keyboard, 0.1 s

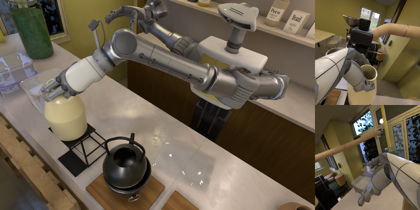R -145 347 896, -47 53 -70, -88 -29 37, 104, tips 9 -10 133, 25 112 135, 7 113 135, -11 113 131. L -249 356 425, -70 67 24, 33 0 94, 52, tips 13 -14 134, 26 -81 136, 7 -83 135, -11 -47 60. Camera 734, 7 68 73, 99 -11 0

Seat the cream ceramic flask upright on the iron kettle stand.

L> x1 thumb -1 1 0
